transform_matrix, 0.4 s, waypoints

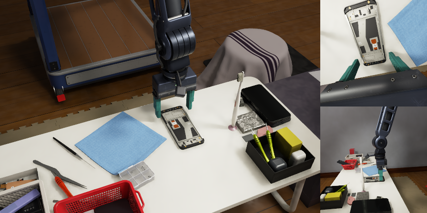R 877 23 28, 0 0 -100, -3 -100 0, 85. Camera 1554 -300 716, -68 28 -67, 39 92 -1
matrix: 1.000 -0.028 0.000 0.877 -0.028 -1.000 0.002 0.023 0.000 -0.002 -1.000 0.028; gripper: 0.085

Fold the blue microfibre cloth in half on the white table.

matrix: 0.962 -0.273 0.002 0.900 -0.273 -0.962 0.003 -0.005 0.001 -0.003 -1.000 0.073
